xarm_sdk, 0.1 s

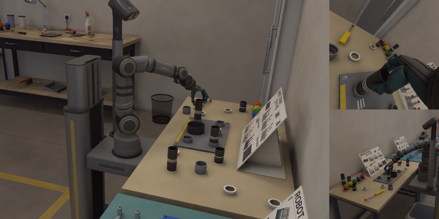R 339 326 126, 13 9 -99, 76 63 15, 43, tips 13 10 105, 18 65 105, 3 65 105. Base. Camera 585 -1310 701, -24 90 -36, 96 28 5
arm.set_servo_cartesian([338.6, 325.8, 126.1, 171.1, 0.8, 129.7])
arm.set_gripper_position(449)
arm.move_thumb(12.9, 9.9, 104.6)
arm.move_index(18.0, 65.2, 105.4)
arm.move_middle(3.2, 65.1, 105.5)
base.move(0.0, 0.0, 0.0)

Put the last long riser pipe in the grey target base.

arm.set_servo_cartesian([339.3, 326.3, 136.7, 171.1, 0.8, 129.7])
arm.set_gripper_position(591)
arm.move_thumb(13.0, 4.8, 104.6)
arm.move_index(18.0, 73.5, 105.4)
arm.move_middle(3.3, 73.3, 105.4)
base.move(0.3, 0.1, 0.0)
